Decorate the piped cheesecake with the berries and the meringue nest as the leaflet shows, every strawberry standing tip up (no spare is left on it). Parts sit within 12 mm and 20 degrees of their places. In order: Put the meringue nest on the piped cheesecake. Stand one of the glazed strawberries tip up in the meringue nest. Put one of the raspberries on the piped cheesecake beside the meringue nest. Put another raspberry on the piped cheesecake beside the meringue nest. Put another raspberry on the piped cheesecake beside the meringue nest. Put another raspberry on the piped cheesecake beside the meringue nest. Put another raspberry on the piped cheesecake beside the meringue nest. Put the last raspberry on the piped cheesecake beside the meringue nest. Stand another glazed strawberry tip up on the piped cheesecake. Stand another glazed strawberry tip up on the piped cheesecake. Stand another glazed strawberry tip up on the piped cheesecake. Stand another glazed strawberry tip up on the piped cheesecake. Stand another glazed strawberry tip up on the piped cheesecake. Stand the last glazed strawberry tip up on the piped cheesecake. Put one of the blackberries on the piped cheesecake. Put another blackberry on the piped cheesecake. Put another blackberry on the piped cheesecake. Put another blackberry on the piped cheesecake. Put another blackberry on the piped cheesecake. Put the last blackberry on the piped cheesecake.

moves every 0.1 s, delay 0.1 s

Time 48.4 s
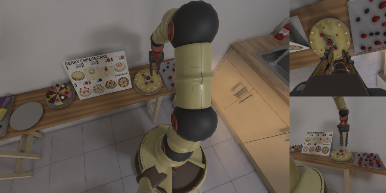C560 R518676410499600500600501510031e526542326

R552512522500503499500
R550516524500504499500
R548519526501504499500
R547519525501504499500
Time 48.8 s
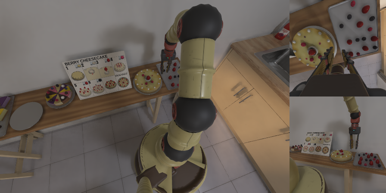C560 R538682420498600499600502505031e534547336

R547516524501503499500
R547517523501503499500
R547519523501503499500
R546519523501504499500
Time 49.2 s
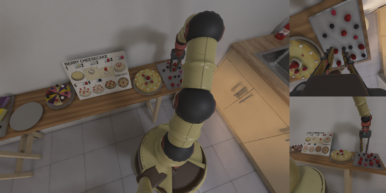C560 R558690430498600499600502500031e543556346

R545515522501504499500
R538509517501503499500
R529504511501503499500
R515500505
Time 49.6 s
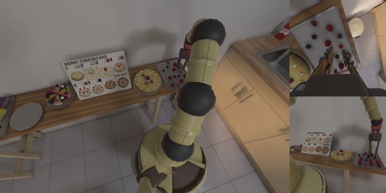C560 R574696439498600499600502495031e552566354

hold
hold
hold
hold
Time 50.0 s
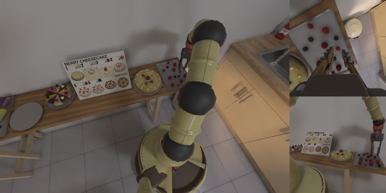C560 R577696440499600500600501494031e554568355

hold
R500507499
R500516499
R500521499
R500518500501500499491
